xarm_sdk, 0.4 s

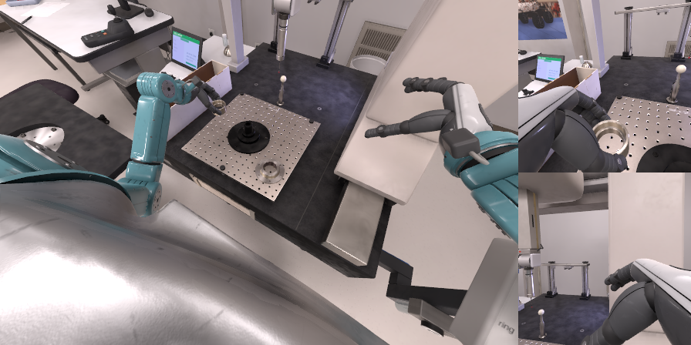R 515 -38 328, 40 70 -58, 90 -18 40, 96, tips 15 -12 123, 21 106 124, 4 106 125. L 528 438 130, 38 -43 -82, -74 -67 0, 50, tips 15 -13 124, 22 -77 126, 4 -78 125. Camera 158 35 547, 43 26 -86, 52 -85 0
right.set_servo_cartesian([515.3, -37.5, 327.6, 145.6, -44.9, 104.3])
right.set_gripper_position(850)
right.move_thumb(15.0, -11.9, 123.1)
right.move_index(21.2, 105.6, 124.3)
right.move_middle(4.0, 106.1, 125.3)
left.set_servo_cartesian([527.9, 437.9, 129.8, 180.0, -34.9, -48.0])
left.set_gripper_position(439)
left.move_thumb(14.6, -13.1, 124.3)
left.move_index(21.6, -77.2, 125.6)
left.move_middle(3.9, -78.3, 125.3)

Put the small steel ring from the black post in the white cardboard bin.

right.set_servo_cartesian([515.2, -37.5, 327.5, 145.6, -44.9, 104.3])
left.set_servo_cartesian([517.3, 474.1, 171.1, 182.1, -29.3, -56.9])
left.set_gripper_position(309)
left.move_thumb(16.8, -33.5, 121.2)
left.move_index(21.1, -63.2, 123.5)
left.move_middle(4.0, -71.2, 124.0)
